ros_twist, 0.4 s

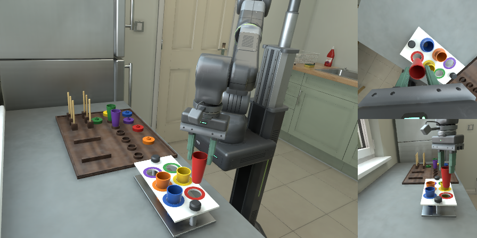R 465 331 174, 0 0 -100, 67 -74 0, 40. Base. Camera 836 800 523, -49 -78 -39, -86 50 9

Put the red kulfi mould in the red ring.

twist: {linear: {x: 0.000, y: 0.000, z: -0.136}, angular: {x: 0.00, y: 0.00, z: 0.00}}
gripper: {position: 0.001}
cmd_vel: {linear: {x: 0.000, y: 0.000}, angular: {z: 0.000}}
